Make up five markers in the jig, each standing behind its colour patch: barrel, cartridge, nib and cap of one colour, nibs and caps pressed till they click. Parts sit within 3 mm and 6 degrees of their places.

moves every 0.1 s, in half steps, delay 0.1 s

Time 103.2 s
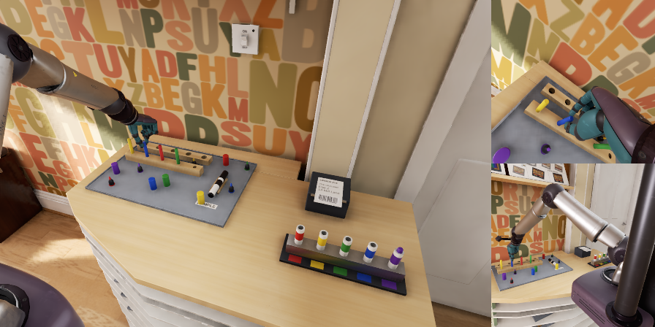C536 R412636468499600500531500595003t515533625i516559626m506543574r490540566l479540559e401532369

Rt500502499i501495499
Rt501506498i501494497
Rt501510496i502490495m500500497r500500497l500500498
R502498496t502515495i502489495
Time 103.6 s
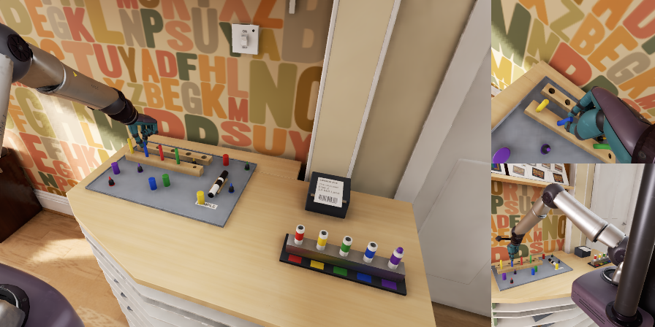C536 R412636468499600500531500595001t515534625i516556626m506543573r490540565l479540559e401532369

R502488496t501513496m500500497r500500497l500500497
R502476498m500500497r500500497
R500458498m500500497r500500497l501501498
R502442496t502511497m500500497r500500497l501501498
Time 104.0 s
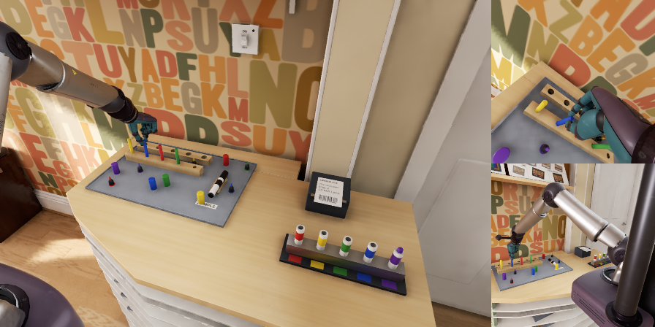C536 R412633468499600500531500595000t515535624i516556626m506543569r490540561l479540556e401530368

R507418493
R516404488500502500500m500500497r500500497l500500498
R538400473500508500500
R562408458500512500500m500500497r499501498l500500498
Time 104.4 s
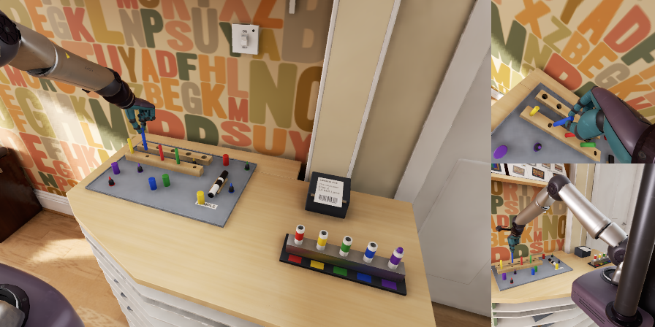C536 R414617466500600501533500595000t515535624i516556626m507543566r491540558l479540553e403521362

R586426442498518500500
R599446434498520500500
R608468429500522500500m500501498r500501499l500501499
R610480427500522500500
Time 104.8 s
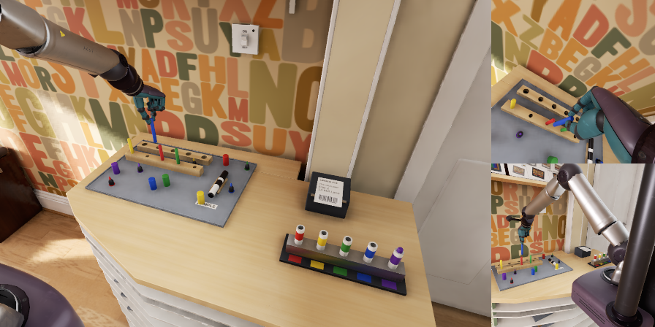C536 R431607455500600500543500590000t515535624i516556626m507544564r490541557l479541552e408511353

R610490425500522500500
R610494425500522500500r500502499
R610498425500522500500
R612498426500524500500
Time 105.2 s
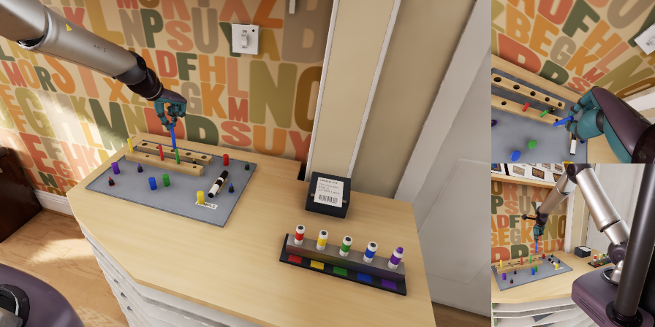C536 R448605444500600501554500584000t515535624i516556626m507545563r490542556l478542551e411507348

R612500426498524500500
R612500426498522500500
R612498426500522500500
R610498425500522500500
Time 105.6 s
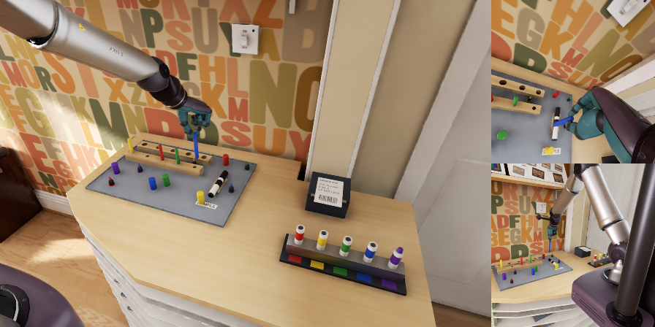C536 R468606430500600500565500576000t515535624i516556626m507545563r490543556l478542551e417504344

R610498425500524500500
R610498427500522500500
R610498425500522500500
R610500425500522500500
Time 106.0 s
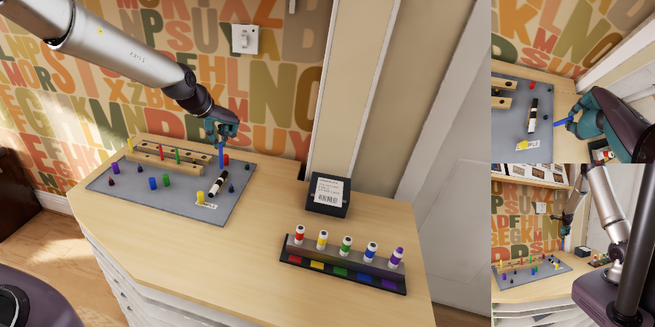C536 R487605417499600501575500566000t515535624i516556626m507545563r490543556l478542551e424502340

R610500425500524498500
R610500425500524498500
R610498425500522500500t503511497m500501500
R610498425500522500500e559508483
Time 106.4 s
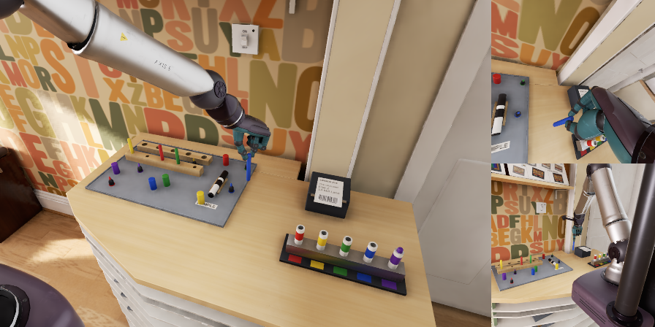C536 R509606402500600501585500553001t515535624i516556626m507545563r490543556l478542551e434503337

R610498425500522500500
R610500425500524498500
R610500427500522500500
R610500427500522500500
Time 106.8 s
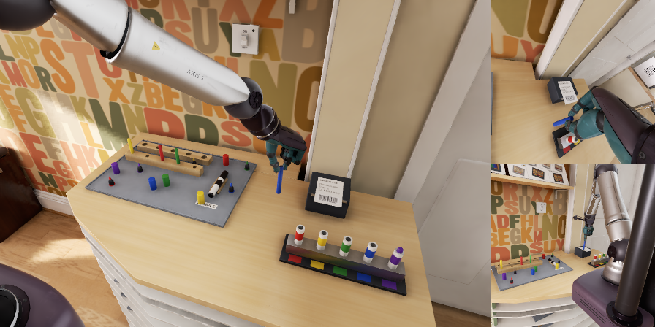C536 R529606389500600501592500540001t516535624i516556626m507545563r490543556l478542551e444505334

R610498425500522500500
R610498425500524498500
R608498425500524498500
R608498427500522498500
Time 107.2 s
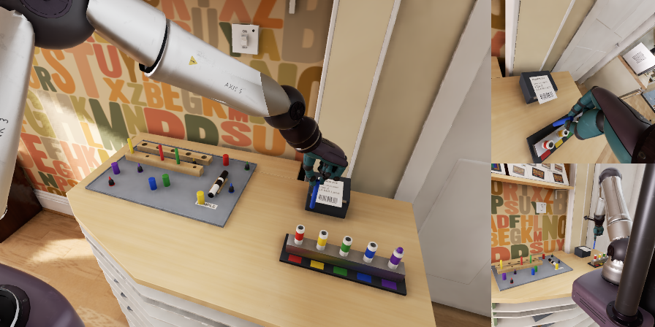C536 R547606377500600501596500528001t516535624i516556626m507545563r490543556l478542551e452508332

R608498425500522500500
R608500427500522500500
R597502434500520500500
R582506444500518498500
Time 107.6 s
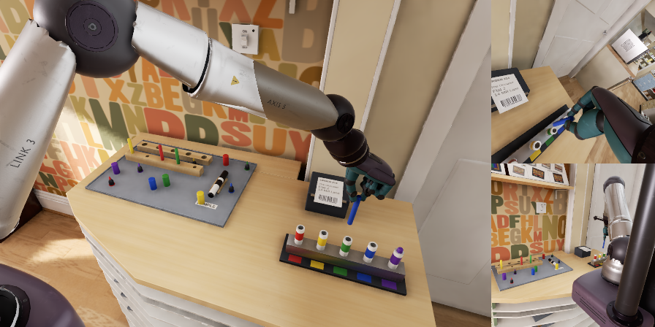C536 R568606363499600500599501514001t516535624i516556626m507545563r490543556l478542551e465517330

R558514459500514498500
R536518472
R518518486500504498500
R507512495
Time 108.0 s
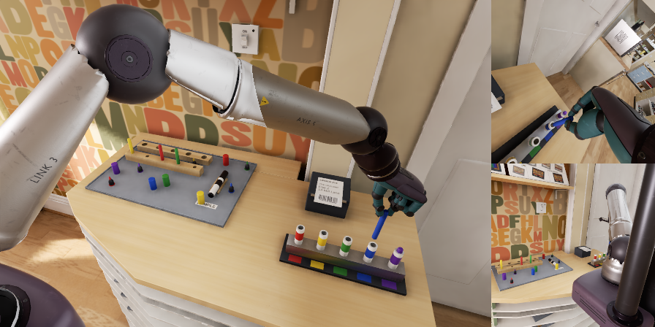C536 R577609357500600500600500507001t516535624i516556626m507545563r490543556l478542551e470522329

R500508498
hold
hold
hold
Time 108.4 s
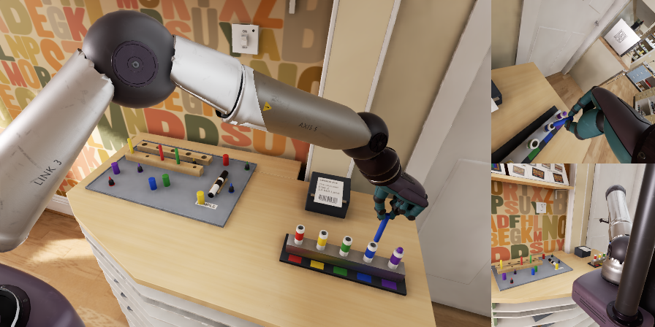C536 R577610357500600501600500507001t516535624i516556626m507545563r490543556l478542551e472523329

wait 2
R494498499
hold
R494496501
R496496499
hold
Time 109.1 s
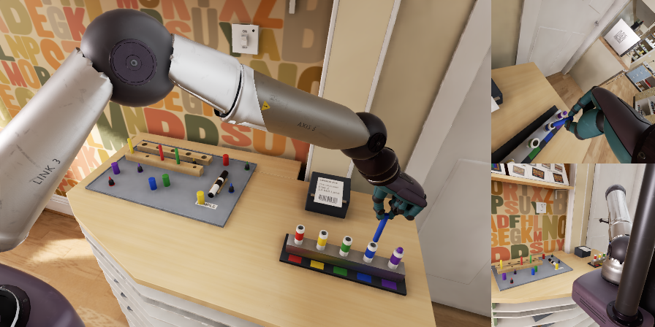C536 R577610357500600501600499507001t516535624i516556626m507545563r490543556l478542551e471523329

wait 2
R498498500500500502500
R498500500
R498504500
R498506498
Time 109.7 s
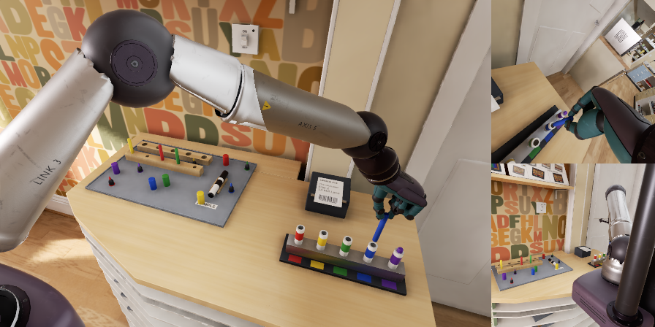C536 R577610357500600500600500507001t516535624i516556626m507545563r490543556l478542551e471523329

R498506498
R498508498
R496508498
R496508499
